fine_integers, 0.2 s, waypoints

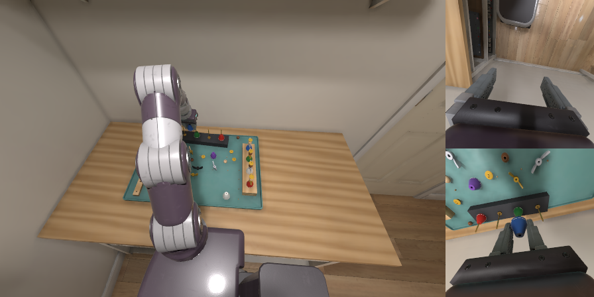R 145 -686 964, -3 -33 -94, 100 -7 0, 31. L 404 88 1075, 0 0 -100, 0 100 0, 94. Base. Head -86 52. Camera -54 -77 1588, 4 -61 -79, -100 -7 0
14469,-68647,96388,21149,19695,-3688,3099,40381,8773,107457,-1,-31408,-10,9400,0,0,0,-14993,9093

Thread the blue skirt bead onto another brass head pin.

18677,-72848,96188,21466,19262,-3769,2814,40324,8763,107475,0,-31406,-6,9400,0,5,1,-14970,9087
